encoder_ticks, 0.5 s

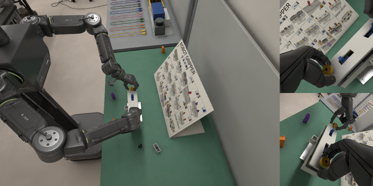R joints 82 47 -102 74 126 -55 -73, 555 -221 125, -1 -2 -100, 12 99 -2, 28, tips 12 19 105, 20 60 105, 5 59 105, -9 34 52, -19 34 46. L joints 82 16 -105 92 44 -65 85, 550 -23 126, -2 0 -100, -99 11 2, 27, tips 13 -19 105, 20 -59 105, 5 -60 105, -8 -34 53, -18 -33 49. Torso joints 800. Base. Camera 614 -592 912, -2 56 -83, 100 -7 -7
2979,2585,883,2892,3477,1427,1222,28,12,19,105,20,60,105,5,59,105,-9,34,52,-19,34,46,2986,2230,853,3092,2552,1303,3018,27,13,-19,105,20,-59,105,5,-60,105,-8,-34,53,-18,-33,49,800,0,0,2048

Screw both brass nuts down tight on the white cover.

2970,2502,905,2750,3532,1229,959,28,12,19,104,20,60,105,5,59,105,-9,34,55,-18,33,50,3035,2143,795,3046,2611,1172,3269,28,13,-19,105,20,-59,105,5,-60,105,-8,-34,56,-18,-33,50,798,0,0,2048
